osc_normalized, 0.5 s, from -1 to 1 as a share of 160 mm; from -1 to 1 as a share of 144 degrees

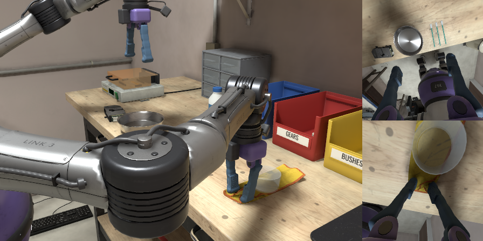R 552 -360 17, 0 0 -100, 3 -100 0, 26. L 513 33 253, 0 0 -100, 0 -100 0, 100. Camera 133 -799 391, 50 80 -34, 85 -53 -1

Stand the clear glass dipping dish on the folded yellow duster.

[-0.038, 0.007, 0.323, 0.000, 0.000, 0.000, 0.08, 0.000, 0.000, 0.000, 0.000, 0.000, 0.000, -1.00]
